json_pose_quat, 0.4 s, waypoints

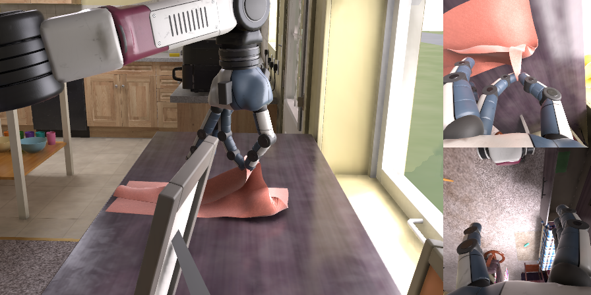R 454 73 1229, 0 0 -100, 0 100 0, 126, tips 0 -75 145, 23 74 147, 0 74 147, -23 74 147. L -100 834 1158, -4 6 -100, 49 87 4, 0, tips 0 10 145, 23 -78 145, 0 -3 148, -23 -86 142. Camera 606 828 1382, -96 -4 -28, -4 100 1
{"right": {"position": [0.454, 0.073, 1.229], "rotation": [0.000, 0.000, -1.000, 0.000], "gripper": 0.126, "thumb": [0.000, -0.075, 0.145], "index": [0.023, 0.074, 0.147], "middle": [0.000, 0.074, 0.147], "ring": [-0.023, 0.074, 0.147]}, "left": {"position": [-0.100, 0.834, 1.158], "rotation": [0.028, -0.254, -0.966, -0.026], "gripper": 0.000, "thumb": [0.000, 0.010, 0.145], "index": [0.023, -0.078, 0.145], "middle": [0.000, -0.003, 0.148], "ring": [-0.023, -0.086, 0.142]}}

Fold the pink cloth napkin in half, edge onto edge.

{"left": {"position": [-0.135, 0.851, 1.174], "rotation": [0.069, -0.475, -0.876, -0.046], "thumb": [0.000, -0.004, 0.138], "index": [0.023, -0.079, 0.145], "middle": [0.000, 0.022, 0.132], "ring": [-0.023, -0.089, 0.140]}}
